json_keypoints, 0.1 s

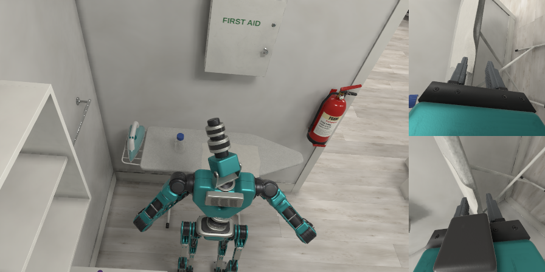R 322 -282 881, 85 34 -39, -42 0 -91, 42. L 315 89 880, 72 -61 -33, -42 0 -91, 42. Camera -798 196 2576, 66 -5 -75, 2 -100 9
{"right": {"points": [220.0, -322.8, 928.3, 335.3, -281.6, 909.1, 309.2, -281.6, 852.8]}, "left": {"points": [229.0, 162.4, 920.2, 301.8, 88.9, 852.0, 328.1, 88.9, 908.1]}}

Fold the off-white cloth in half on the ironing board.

{"right": {"points": [225.4, -322.1, 930.3, 340.7, -281.0, 911.1, 314.6, -280.9, 854.8]}, "left": {"points": [233.6, 162.7, 922.2, 306.3, 89.1, 854.0, 332.6, 89.1, 910.1]}}
